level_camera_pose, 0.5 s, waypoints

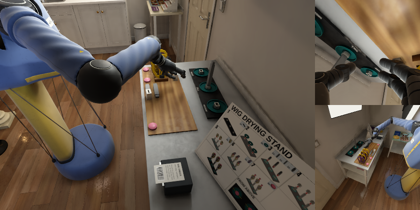R 120 620 950, 59 74 33, -72 29 63, 50, tips 0 -37 176, 15 35 178, -15 36 178. Base. Camera 1556, -2 68 74, 100 2 0
R530655487559574533428529563050t500500500i500500500m500500500 B500500500

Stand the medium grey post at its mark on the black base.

R520658487540585533475475594050t500501500
